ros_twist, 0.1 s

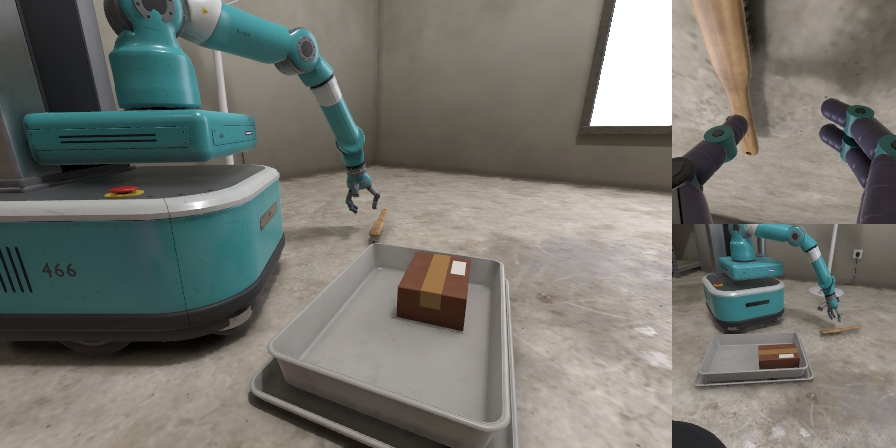R 443 397 80, 21 32 -93, -97 16 -16, 46, tips 0 -31 122, 10 30 123, -10 30 123. Camera 388 -592 333, -4 95 -30, 100 3 -2

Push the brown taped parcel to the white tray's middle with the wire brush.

twist: {linear: {x: 0.068, y: -0.073, z: 0.013}, angular: {x: -0.05, y: 0.03, z: -0.11}}
gripper: {position: 0.052}
thumb: {thumb_x: 0.000, thumb_y: -0.017, thumb_z: 0.000}
index: {index_x: 0.000, index_y: 0.000, index_z: 0.000}
middle: {middle_x: 0.000, middle_y: 0.009, middle_z: 0.001}
